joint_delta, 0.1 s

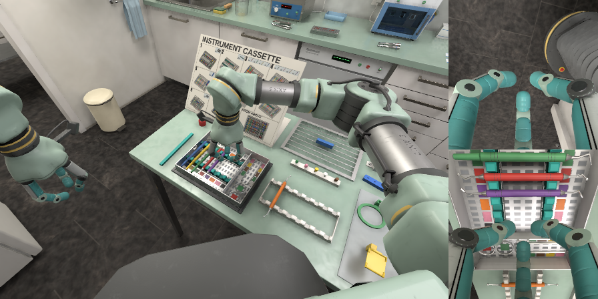R joints 81 27 -86 99 -135 111 -70, 500 -103 72, 1 0 -100, 25 -97 0, 22, tips 0 -19 147, 16 9 147, -16 9 147. L joints 101 60 -99 120 -119 105 -66, 418 291 143, 0 -1 -100, -4 -100 1, 20, tips 0 18 146, 16 -9 147, -15 -9 147. Torso joints 417. Base. Head -11 49. Camera 103 -13 565, 64 -13 -75, -20 -98 0

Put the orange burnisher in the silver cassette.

R490578502616497508534501t500500500i500500500m500500500 L500500500499500500499501t500501501i499500500m500500500 B500500500
